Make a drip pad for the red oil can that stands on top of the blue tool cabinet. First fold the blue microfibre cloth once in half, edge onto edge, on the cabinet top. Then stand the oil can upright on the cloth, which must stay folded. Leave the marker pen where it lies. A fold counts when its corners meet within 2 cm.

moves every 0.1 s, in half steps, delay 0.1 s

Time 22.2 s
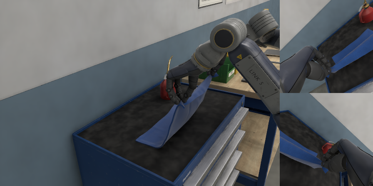C525 R562576460483598512419479556000t515538625i522551626m505551625r487547621l473549609e628554505 L526576407494600504577507436000t515460624i521446625m504447624r488452622l472450609e589585357

hold
R503498498
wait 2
R497508502502500503500 L497508502505500504500
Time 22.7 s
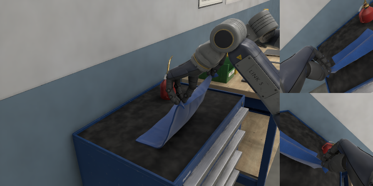C525 R562577460483598512419479556000t515538625i522551626m505551625r487547621l473549609e628554505 L526576407494600504577507436000t515460624i521446625m504447624r488452622l472450609e589585357

R490518507504500505500 L490520507510502510500
R486530511504500509500 L483532510515504516500
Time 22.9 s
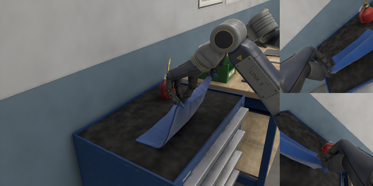C525 R561577461482598513420478556000t515538625i522551626m505551625r487547621l473549609e628555505 L526577407494600506577509436000t515460624i521446625m504447624r488452622l472450609e589586357

R479540516507500512500 L478540514517506520500
R474548519510500513500 L473548518520506523500
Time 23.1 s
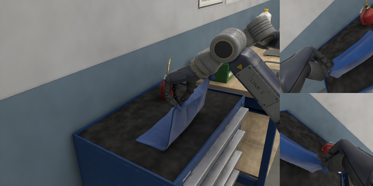C525 R559581462480597514420475555000t515538625i522551626m505551626r487547621l473549609e630558505 L523580409488599511575516436000t515460624i521446625m504447624r488452622l472450609e591590356

R471552522510500513500e524528495 L470554520520506523500
R468556524507500512500 L467558522517504520500
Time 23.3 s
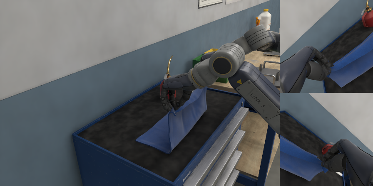C525 R556586465475595517421470554000t515538625i522551626m505551626r487547621l473549609e633562505 L520586411480596518571527435000t515460624i521446625m504447624r488452622l472450609e595596354

R462560526507500512500 L462560526515504516500
R462562529507500510500 L460562527512506513500
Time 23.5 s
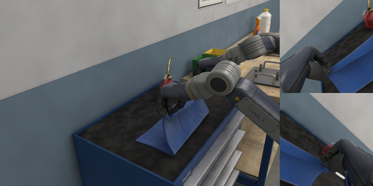C525 R552592467471594520423465553000t515538625i522551626m505551626r487547621l473549609e636565504 L516592414474593525568536436000t515460624i521446625m504447624r488452622l472450609e598601352

R462560529507500510500e510528493 L461562524511506512500
R466554525506500508500 L467556522510504510500
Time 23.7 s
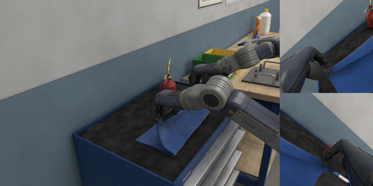C525 R548599471468592522424461552000t515538625i522551626m505551626r487547621l473549609e638569503 L511599418470591529565542436000t515460623i521446625m504447625r488452622l472450609e599603351

R474546519505500506500 L473546518509502508500
R481540514 L481538514506500505500
